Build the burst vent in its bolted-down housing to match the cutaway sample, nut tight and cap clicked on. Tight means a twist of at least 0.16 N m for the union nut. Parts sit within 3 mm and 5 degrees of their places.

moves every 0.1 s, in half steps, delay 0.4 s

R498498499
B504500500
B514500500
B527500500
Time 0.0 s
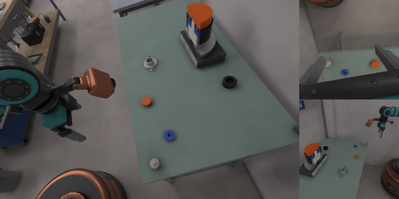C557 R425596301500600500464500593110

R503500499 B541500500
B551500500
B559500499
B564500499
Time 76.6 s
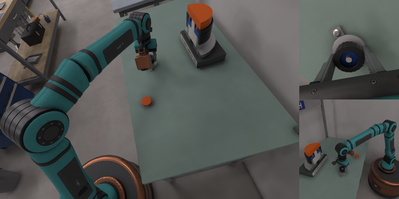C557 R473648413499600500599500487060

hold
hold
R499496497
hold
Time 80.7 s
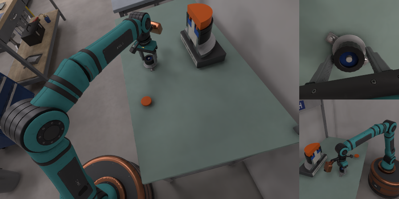C557 R473648413500600500408500540071

R498498499500492500500
R499496497500498500497
R499496497500500500496
R499496497500500500497
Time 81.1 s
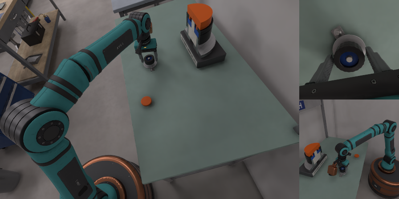C557 R473648413500600500400500507071

hold
R499496497500500500497
hold
R499496497502500501497
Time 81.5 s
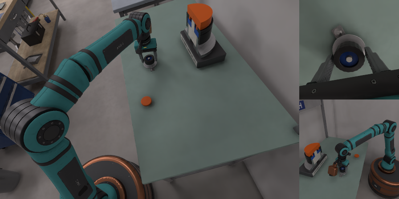C557 R473648413500600500400500505065

hold
R499496497500500500497
R499496497500500500500
hold
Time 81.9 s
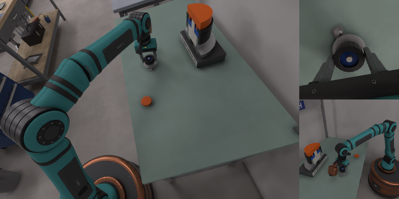C557 R473648413500600500400500505060

hold
R499498497500506500500
R499498497500518500500
R499500497500534500500
R499500497500552500500
R499500497500570500500
R499500497500582500500
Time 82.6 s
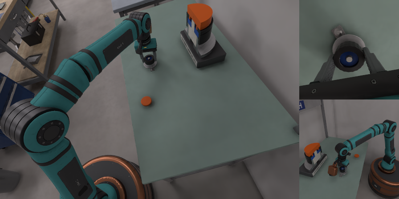C557 R473648413500600500400500505060

R499500497500592500500
R499500497500596500500
R499500497500598500500
R499500497500596500500
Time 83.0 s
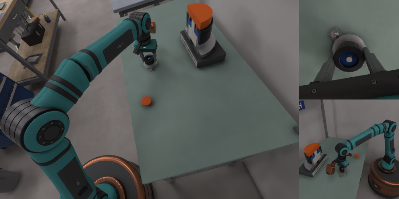C557 R473648413500600500404500528059

R499498497500592500500
R499498497500586500500
R499500497500580500500
R499500497500572500500
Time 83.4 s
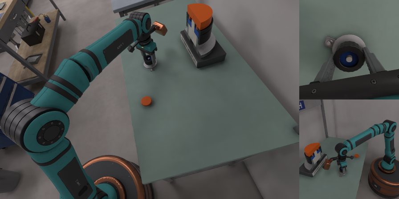C557 R473648413500600500428500570059

R499498497500564500500
R498498499500556500500
R498498499500548500500
R498500499500540500500
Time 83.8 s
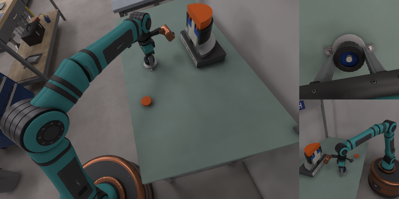C557 R473649413500600500468500595059

R498500499500534500500
R499498497500530500500
R499498497500526500500
R499498497500524500500
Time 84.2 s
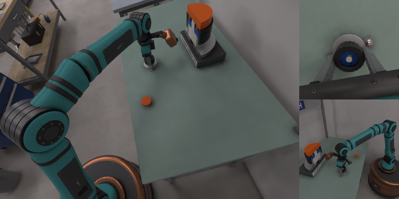C557 R473649413500600500500500600059

R498500499500520500500
R498500499500516500500
R498498499500512500500
R498498499500510500500
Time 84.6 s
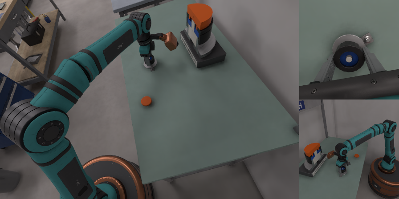C557 R473649413500600500517500599059

R498498499500510500500
R498500499500508500500
R499496497500500500500
hold
